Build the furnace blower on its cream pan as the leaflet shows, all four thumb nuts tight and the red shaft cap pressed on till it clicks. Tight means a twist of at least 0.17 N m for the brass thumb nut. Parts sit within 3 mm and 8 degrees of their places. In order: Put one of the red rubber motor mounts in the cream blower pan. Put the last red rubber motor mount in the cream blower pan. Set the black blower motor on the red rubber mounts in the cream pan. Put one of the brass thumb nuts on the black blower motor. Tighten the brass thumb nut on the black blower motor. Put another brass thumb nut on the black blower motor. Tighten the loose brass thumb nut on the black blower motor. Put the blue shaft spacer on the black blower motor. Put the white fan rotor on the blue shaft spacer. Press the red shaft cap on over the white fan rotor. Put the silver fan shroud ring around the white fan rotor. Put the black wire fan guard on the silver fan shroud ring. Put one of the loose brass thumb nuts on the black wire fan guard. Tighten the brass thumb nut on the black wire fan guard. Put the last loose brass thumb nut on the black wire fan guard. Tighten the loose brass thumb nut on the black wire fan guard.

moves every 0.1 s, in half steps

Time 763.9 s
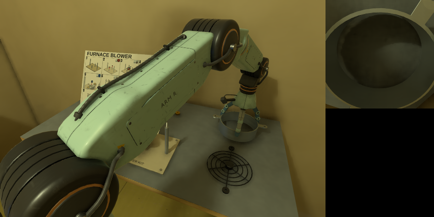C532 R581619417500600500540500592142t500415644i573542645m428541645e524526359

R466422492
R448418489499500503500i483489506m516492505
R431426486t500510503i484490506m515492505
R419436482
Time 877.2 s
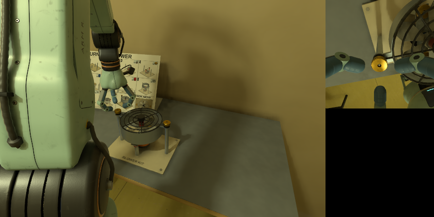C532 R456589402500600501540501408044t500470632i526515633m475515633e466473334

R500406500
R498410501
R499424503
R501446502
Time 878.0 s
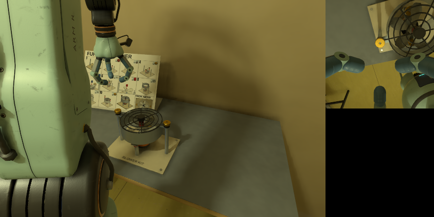C532 R456566402500600501540501408045t500469632i526515633m474515633e467469323

hold
hold
hold
hold
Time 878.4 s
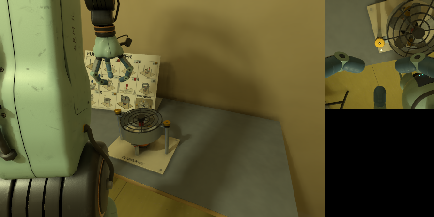C532 R456566402501600500540500408045t500469632i526515633m474515633e467469323

hold
hold
hold
hold
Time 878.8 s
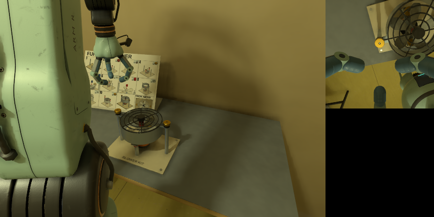C532 R456566402501600500540500408045t500469632i526515633m474515633e467469323

hold
hold
hold
hold
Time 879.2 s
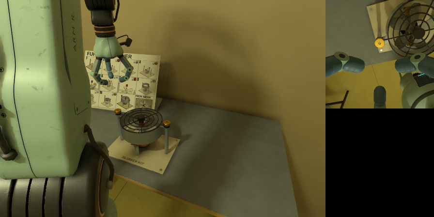C532 R456566402501600500540500408045t500469632i526515633m474515633e467469323

done
